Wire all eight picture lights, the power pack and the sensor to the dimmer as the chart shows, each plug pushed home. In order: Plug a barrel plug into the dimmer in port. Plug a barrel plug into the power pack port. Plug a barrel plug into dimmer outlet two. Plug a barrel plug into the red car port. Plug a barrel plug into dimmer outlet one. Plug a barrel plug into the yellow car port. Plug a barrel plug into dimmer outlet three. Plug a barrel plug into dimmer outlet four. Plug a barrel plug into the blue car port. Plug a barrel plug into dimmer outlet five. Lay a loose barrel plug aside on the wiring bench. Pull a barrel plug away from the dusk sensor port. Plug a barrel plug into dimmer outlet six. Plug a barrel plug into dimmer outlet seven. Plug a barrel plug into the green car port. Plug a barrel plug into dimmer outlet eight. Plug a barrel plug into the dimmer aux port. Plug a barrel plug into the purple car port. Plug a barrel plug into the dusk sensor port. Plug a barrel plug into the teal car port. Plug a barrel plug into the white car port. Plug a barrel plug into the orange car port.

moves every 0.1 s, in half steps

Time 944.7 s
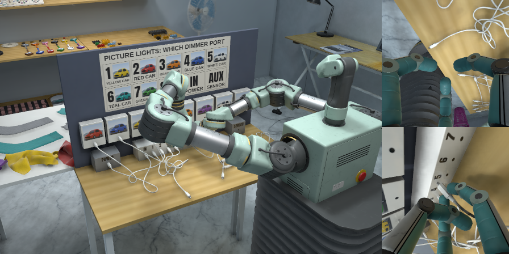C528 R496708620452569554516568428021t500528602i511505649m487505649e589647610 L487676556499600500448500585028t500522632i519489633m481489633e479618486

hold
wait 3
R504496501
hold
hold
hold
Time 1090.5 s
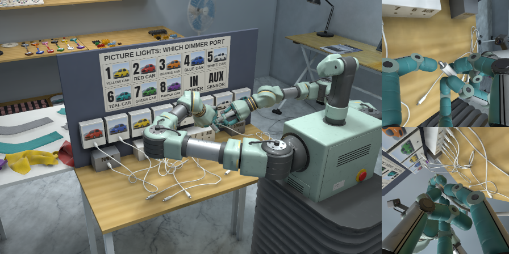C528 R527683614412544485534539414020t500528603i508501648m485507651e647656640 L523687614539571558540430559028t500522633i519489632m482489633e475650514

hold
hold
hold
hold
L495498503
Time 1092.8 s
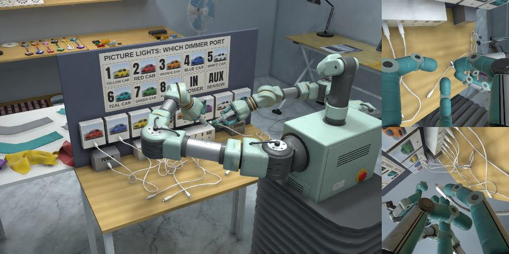C528 R527683614412544485534539414019t500528603i508501648m485507651e647656640 L511678612540571558540430559029t500523633i519489632m481489632e474646509

hold
hold
hold
L501498488495494503500
L498496475490486506500
L493494459486476509500
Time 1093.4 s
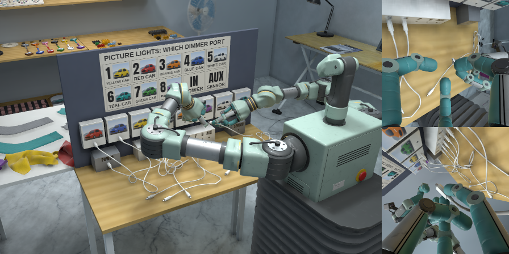C528 R527684614412544485534539414019t500528603i508501648m485507651e647656640 L510678609535574557538433563029t500523633i519489632m481489632e474645508

L491492451481470510500
R500500498504504499500 L490494446479468512500
R498504500509508496500 L490494446477468511500
R495508503512514493500 L487494448477468511500
R493512504515518489500 L487494448475466509500
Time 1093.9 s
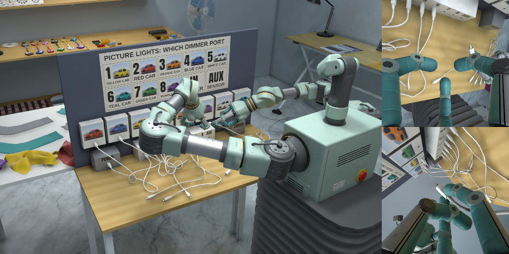C528 R526685615412548492531543415019t500528603i508501648m485507651e646657639 L507677597515585551525447581029t500522633i519489632m481489632e474638502

R492514506517520490500e466490496 L487494448476466507500
R490514506517520488500 L490494446476466505500e507466496
R490516508517522488500 L487494448474468504500
R488514507517522488500 L487492448475468502500
R488518507517522488500 L487496448475468502500
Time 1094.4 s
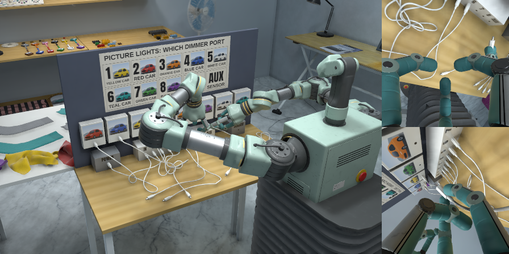C528 R523689617418555513522551417019t500528603i507501647m485507651e637653638 L503677585501593536503464593029t500522633i519489632m481489632e475631500

R488518509518520486500 L487496448475466500500
R488520509516520485500 L487494448475468500500
R490522510516520485500 L487494448476468498500
R489522512514520485500 L485494447474468496500
R489524514514520485500 L485494449475466494500
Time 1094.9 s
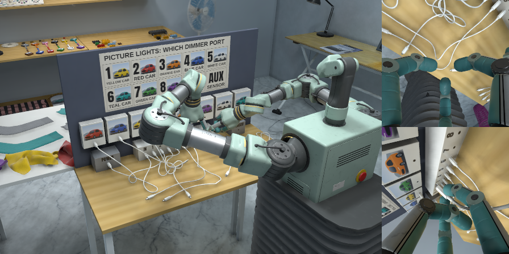C528 R520695621428562532515559421019t500528603i507501647m485507651e625649635 L499677573496599517478483596029t500522633i519489632m481489632e476627498

R487526513514520483500 L485494447475466494500
R485528513514520483500 L485496449477468495500
R484530515514520483500 L486496454481472494500
R484532515512520482500e434480464 L488496462485478494500
R483534519512520482500e430472457 L495496476491486496500
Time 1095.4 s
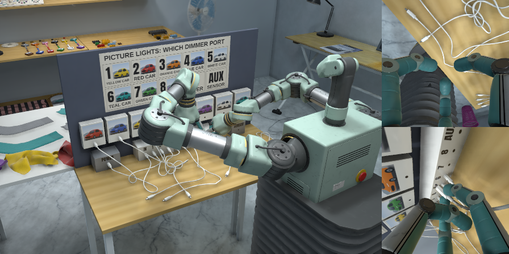C528 R516702625443566549512566425019t500528603i507501647m485508651e612646628 L495676562499600501457499590029t500522633i519489632m481489632e476625495

R483532519512520482500e429470453 L500496490494494499500
R486530517510518484500e437482455
R489522514507514487500
R494514509504510493500
hold
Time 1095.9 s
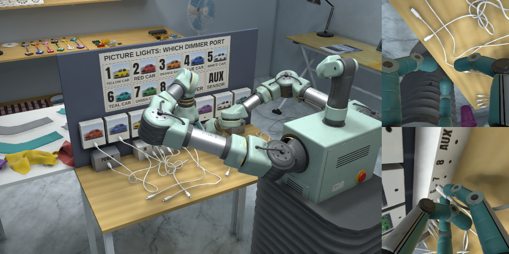C528 R513709628456568559510569428019t500528603i507501647m485508651e600641620 L495676562500600499455501589029t500522633i519489632m481489632e477625495

hold
hold
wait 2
R502502499502502500500e493496494
R502508499504504501500
R500516500504504501500e479498483
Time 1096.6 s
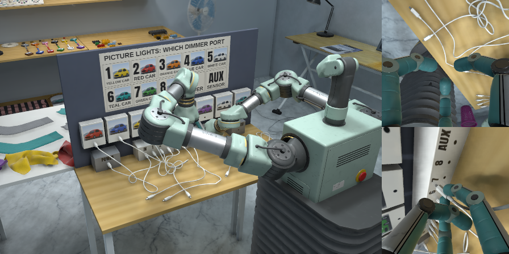C528 R513709628457567560509570429019t500528603i507501647m485508651e598641619 L495676562500600499455500589029t500522633i519489632m481489632e476625495

R500524500503506503500
R501524504503506503500
R501524504
R499526504502502500500
R498524501
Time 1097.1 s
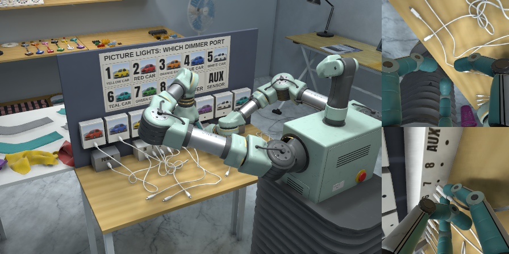C528 R513715629458565563506571430019t500528603i507501647m485508651e595644616 L495676562500600499455500589029t500522633i519489632m481489632e477625495

R498520501
R498516500
R500508500
R500502500
hold
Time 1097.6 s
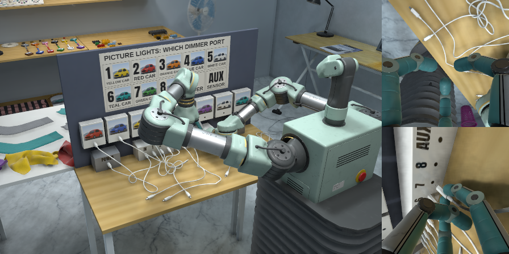C528 R512719630458565563506572430019t500528603i507501647m485508651e594647616 L495676562500600499455500589029t500522633i519489632m481489632e477625495

hold
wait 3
R504496499
hold
hold
hold
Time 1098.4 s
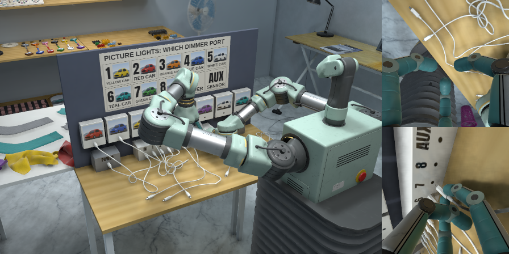C528 R512719630458565563506572430019t500528603i507501647m485508651e594647616 L495676562500600499455500589029t500522633i519489632m481489632e477625495

R501496502
R499496504500502500500
R497496505
R495496503500502500500
hold
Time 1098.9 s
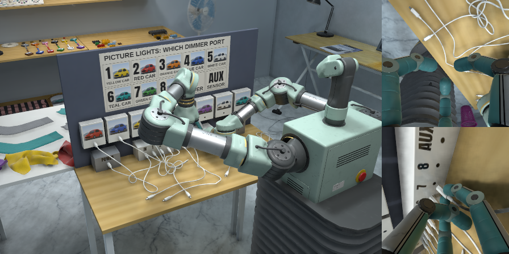C528 R511719631459565564505571430019t500528603i507501647m485508651e594647615 L495676562500600499455500589029t500522633i519489632m481489632e477625495

hold
hold
hold
R501496502
R499498506
R499498506
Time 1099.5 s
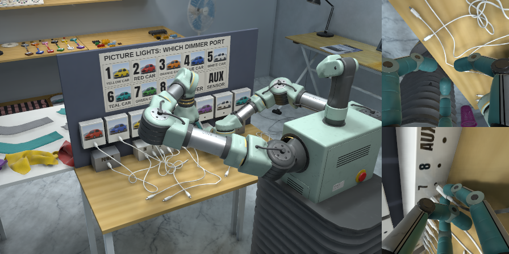C528 R510719631459565564505572430019t500528603i507501647m485508651e594648615 L495676562500600499455500589029t500522633i519489632m481489632e477625495

R499498506
R501496504
R501496506
R500496508e497500497
R500496508
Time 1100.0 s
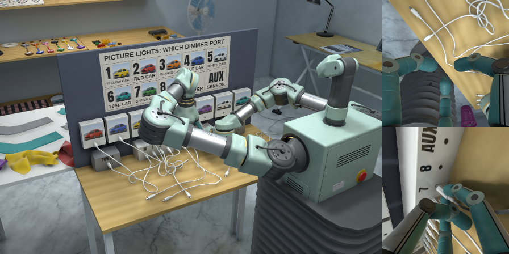C528 R510719632459565564505571430019t500528603i507501647m485509651e594648615 L495676562500600499455500589029t500522633i519489632m481489632e477625495

R498496508
R500496510
hold
hold
hold
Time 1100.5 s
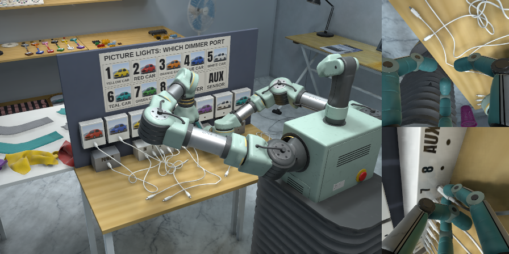C528 R509719633459565563506571430020t500528603i507501647m485510651e593648615 L495676562500600499455500589029t500522633i519489632m481489632e476625495

R501496504
Rt500500499i505503500m494501500
Rm493499499
Rm493498499
Rt500499498i505503500m494501499
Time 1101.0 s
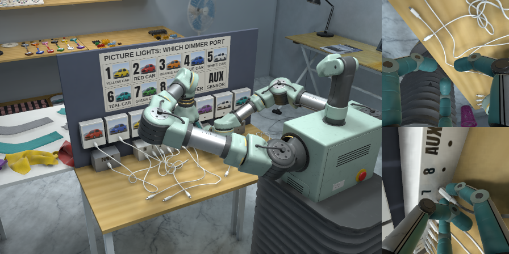C528 R509719634459565564505571430026t500528602i511504647m479509651e593648615 L495676562500600499455501589029t500522633i519489632m481489632e476625495

Ri504504500m496504500
Ri504504500m499504499
Rt500500499i505504501m499505499
Rt500500499i504503500m499506499
Rm499506499
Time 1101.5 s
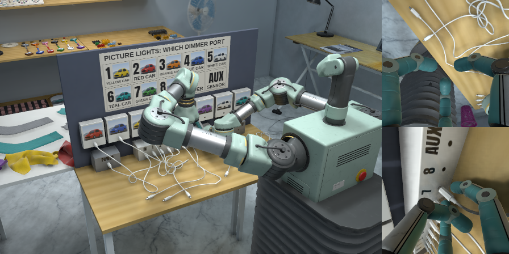C528 R509719634459565564505572430032t500528599i517509647m478514649e593648615 L495676562500600499455500589029t500522633i519489632m481489632e476625495

Rt500500501m501504499
Ri501500500m501502498
Rt500500502
Rt500501502m500502499
Rt500501502m500502500
hold
R503498497496496499500m500502500
R503498495492492498500m500502499
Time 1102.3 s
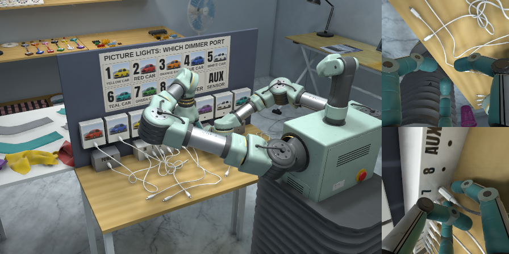C528 R509719634459566563506571430034t500529602i518509647m480516647e594648615 L495676562500600499455500589029t500522633i519489632m481489632e476625495

R506498493489486495500
R506498491487484495500i500501500m500502499
R504498491485482494500
R504498491485482494500
R504498493487484495500i500501500
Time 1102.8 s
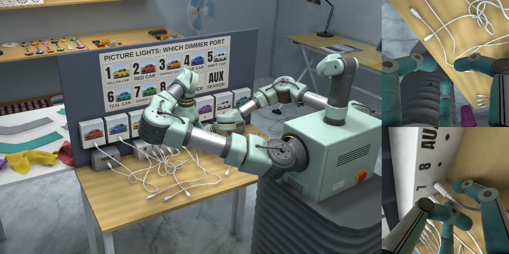C528 R509719632455573551517563424035t500529602i518510647m480518646e598648620 L495676562500600499455500589029t500522633i519489632m481489632e476625495

R504498493491486496500
hold
R503496497498496500500
hold
hold
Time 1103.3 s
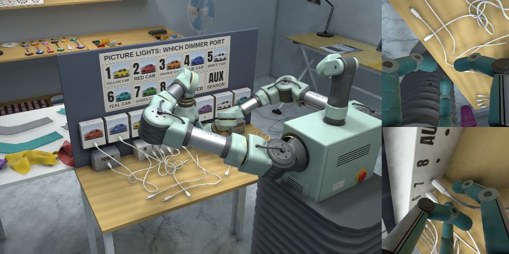C528 R510720630453576545523559423035t500529602i518510647m480518646e600648621 L495676562500600499455500589029t500522633i519489632m481489632e476625495

hold
Ri491495500m507491502
Rm506490502
Ri490494499m506491501
Ri494497499m509492499
Ri495497499m508494499
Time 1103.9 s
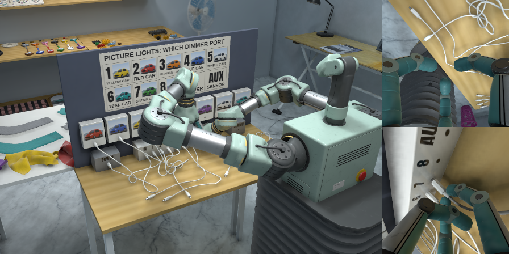C528 R510720630453576545523560423019t500529602i508505647m488507647e600648621 L495676562500600499455500589029t500522633i519489632m481489632e476625495

Ri494497499
Ri493496498m507495498
Ri492496497m510493496
Ri492496496m514492495
Rt500499499i491497495m515492493
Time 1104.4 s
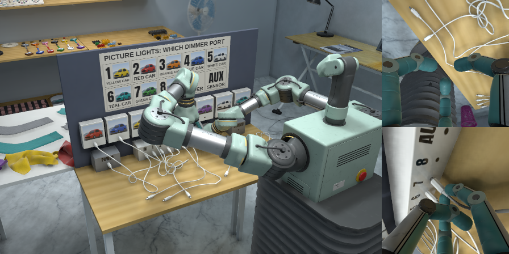C528 R510720630453576545523559423016t500529602i508502648m491504649e600648621 L495676562500600499455500589029t500522633i519489632m481489632e476625495

Ri490499494m517492491
Ri490502494m517494490
hold
hold
hold
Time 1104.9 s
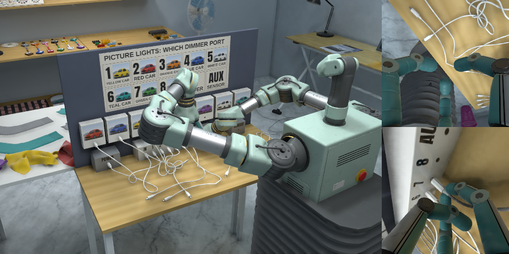C528 R510720630453576545523559423015t500528601i511503647m494504647e600648621 L495676562500600499455500589029t500522633i519489632m481489632e476625495

hold
hold
R501496502
hold
R499496504500500500500
R499496506
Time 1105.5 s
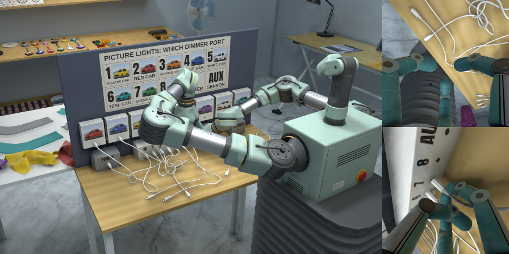C528 R510719630453576545523559423015t500528601i511504647m494505647e600648621 L495676562500600499455500589029t500522633i519489632m481489632e476625495

R496498507
hold
hold
R501496506
hold
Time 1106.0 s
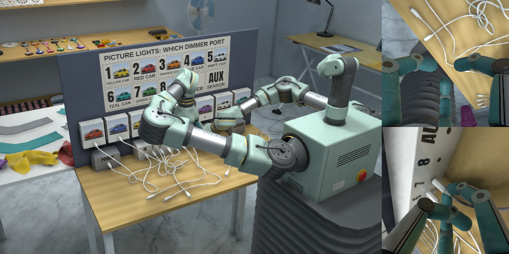C528 R509720630453577544524559423016t500528601i512505647m495506647e600648621 L495676562500600499455500589029t500522633i519489632m481489632e476625495

hold
R500496508
R500494510
R497494512
R497494512
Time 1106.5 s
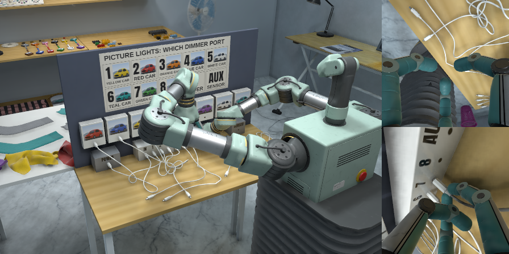C528 R509719631453577544524559423017t500528601i512506647m495506647e600648621 L495676561500600499455500589029t500522633i519489632m481489632e476625495

hold
hold
hold
hold
R500494510
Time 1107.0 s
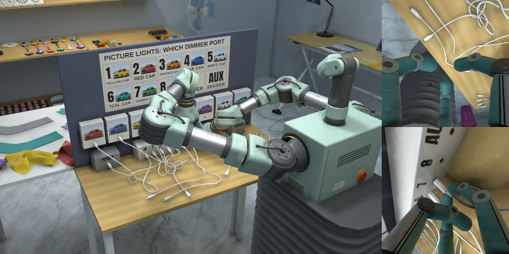C528 R508719631453577544524559423018t500528601i512507648m495507647e600648621 L495676562500600499455500589029t500522633i519489632m481489632e476625495

hold
R499494512
R499496512
R499496512
hold
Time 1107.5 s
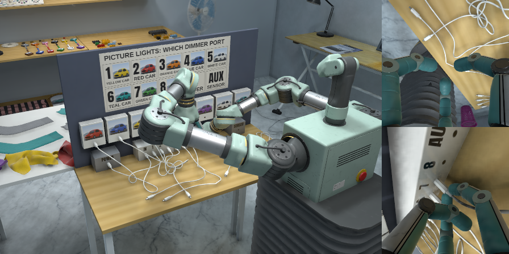C528 R508719632453577544524559423018t500528601i512507648m495506647e600648621 L495676562500600499455500589029t500522633i519489632m481489632e476625495

hold
R500496508
hold
hold
R498496510
hold
hold
R498498510
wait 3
R501498506
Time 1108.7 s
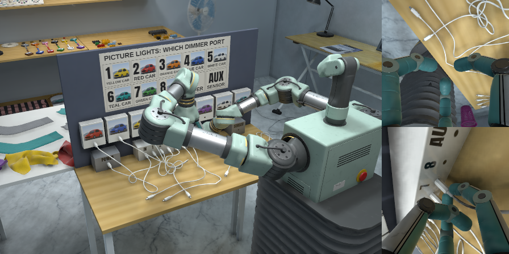C528 R508719632453577544524559423018t500528601i512508648m495507647e600648621 L495676561500600499455500589029t500522633i519489632m481489632e476625495

R501498502
R504500501
R504500499
R504500499
R504498499
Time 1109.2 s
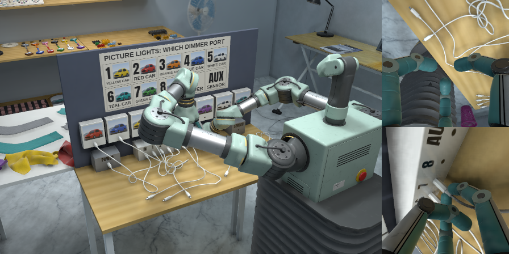C528 R508719632453576544524559423016t500528601i512506647m495505647e600648621 L495676562500600499455500589029t500522633i519489632m481489632e476625495

hold
hold
Rt500500499i506504500m491505500
Ri510506500
Ri509505499m491505500
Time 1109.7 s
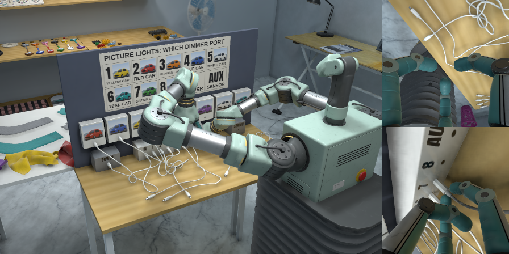C528 R508719632453576545523559423024t500528600i517509647m489507646e600648621 L495676562500600499455500589029t500522633i519489632m481489632e476625495

Rt500501501i507504500m491505499
Rt500501502i501501500m493503500
Ri498500500m496502500
Rt500500501m498500501
hold
hold
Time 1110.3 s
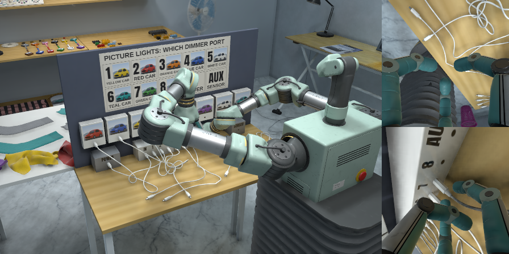C528 R508719632453576545523559423032t500529602i518511647m481511647e600648621 L495676562500600499455500589029t500522633i519489632m481489632e476625495

R507486497
R512474494
R520456492
R529442488
R548430488498498501500
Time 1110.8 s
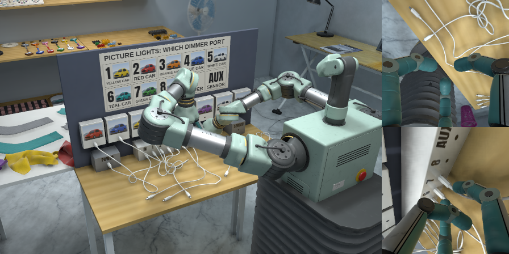C528 R512712630453576545523559423031t500528602i518511647m482510647e602643622 L495676562500600499455500589029t500522633i519489632m481489632e476625495

R566422489495496505500e565440531
R585424495491492510500
R597428500489488514500
R604434503486486515500
R605438506484484515500
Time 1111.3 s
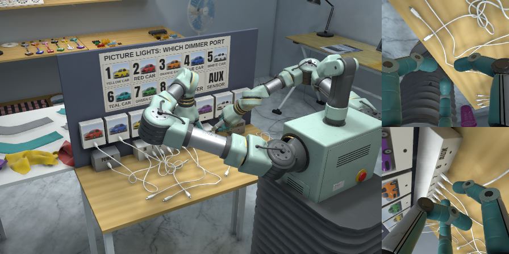C528 R531696630443575535524556421031t500528602i518511647m482510647e624632632 L495676562500600499455500589029t500522633i519489632m481489632e476625495

R602438503482482516500e646490536 L502498499
R600438501482482516500
R599434498482482516500
R598432500479482518500
R598432500478480517500
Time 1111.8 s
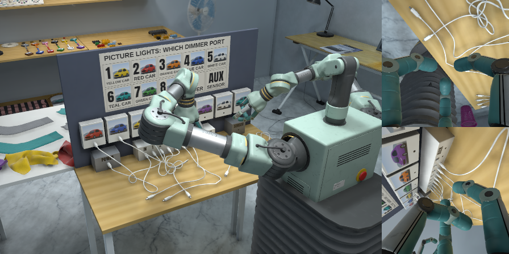C528 R553681630430570516529547417031t500528602i518511647m482510647e658631638 L495676562500600499455500589029t500522633i519489632m481489632e476625495

R596434502477478519500
R584442501480480516500
R566454501482484514500
R539470499
R516486500495494503500
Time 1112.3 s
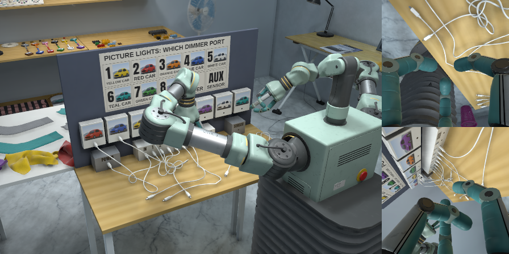C528 R568671630423563498534540415031t500528602i518511647m482510647e683635634 L496676562500600499455500589029t500522633i519489632m481489632e476625495

hold
hold
hold
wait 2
R501498496
hold
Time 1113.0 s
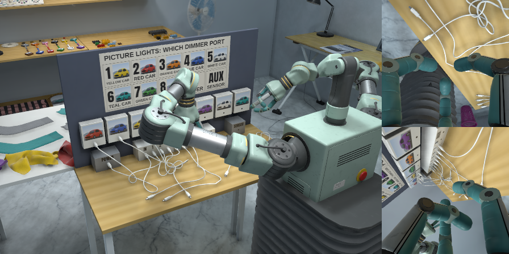C528 R568671630423564497535539415031t500528602i518511647m482510647e684635634 L496676562500600499455500589029t500522633i519489632m481489632e476625495

hold
hold
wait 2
L517506506500492500500
L534516512500482500500
L555528521500472500500
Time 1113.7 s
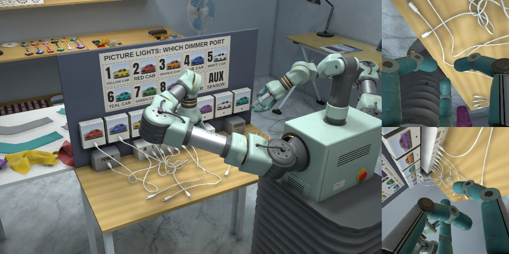C528 R568671629423564497535539415031t500528602i518511647m482510647e684635634 L499678563500600499449501586029t500522633i519489632m481489632e476625497

L565536527502464500500
L571544531500460500500
L573550531500460500500
L574558527500460500500
L574566525502460500500
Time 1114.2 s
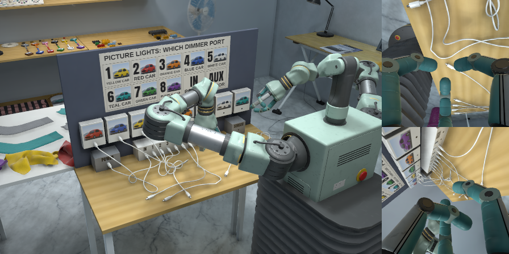C528 R568671630423564497535539415031t500528603i518511647m482510647e683635634 L513688570499600499428500569029t500522633i519489632m481489632e477630510

L572572525502462500500
L570578524502464500500
L568582526500466498500
L564586525500468498500
L559590522500472500500e522562565
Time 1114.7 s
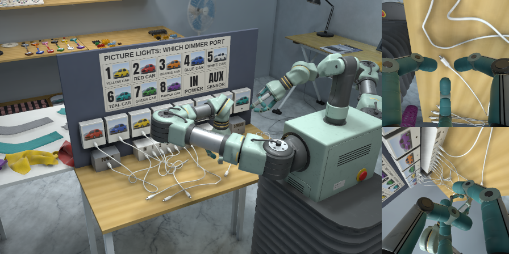C528 R568671630423564497535539415031t500528602i518511647m482510647e684635634 L530708577500600499411500545029t500522633i519489632m481489632e480643527

Re498496500 L551592518502476500500
L542584514502482500500
L531568509502486500500
L518542504
hold
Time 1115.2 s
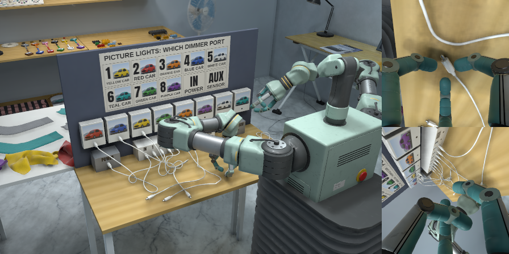C528 R568671630423564497535539415031t500528602i518511647m482510647e684634634 L537724580499600499406499534029t500522633i519489632m481489632e484655536

hold
hold
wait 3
L499498498
L497498497
hold
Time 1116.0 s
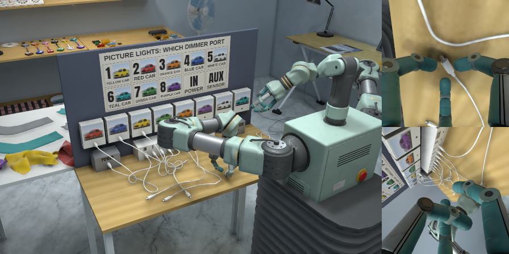C528 R568671630423564497535539415031t500528602i518511647m482510647e684634634 L537725580499600499406499534029t500522633i519489632m481489632e484655536

hold
hold
L502506499
L507514497
L507518497
L502514499
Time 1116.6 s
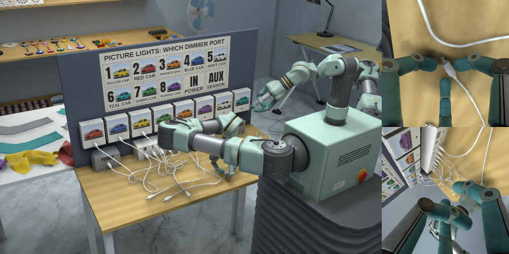C528 R568671630423564497535539415031t500528602i518511647m482510647e684634634 L538727579499600499406499534029t500522633i519489632m481489632e484657537

L500510498
L500506498
hold
hold
hold
Lt500495500i496502500m503502500
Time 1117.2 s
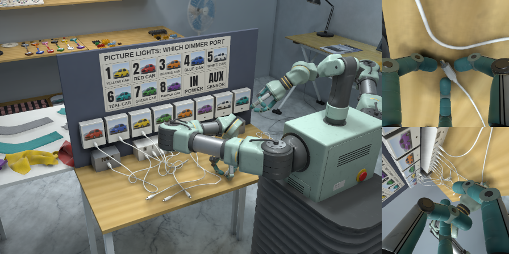C528 R568671630423564497535539415031t500528602i518511647m482510647e684634634 L538729580499600500406499534029t500522633i519489632m481489632e484658537

Lm504503500
Lt500495500i496502500
Lt500496500i496502500m504502500
Lt500496500i496502500m504502500
Li496502500m504502500
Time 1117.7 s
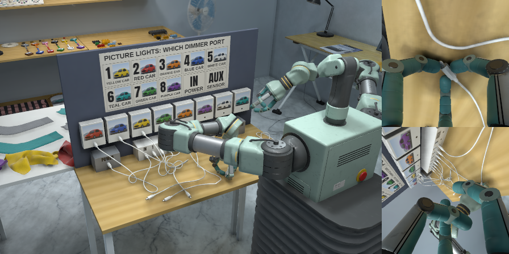C528 R568671630423564497535539415031t500528603i518511647m482510647e684634634 L538728580499600499406499534017t500516633i514492633m486491633e484658537

Lt500500499i499501499m501501499
Lt500498498i497502497m503502497
Lt500497497i496503496
Lt500496498i496503497m503503498
hold
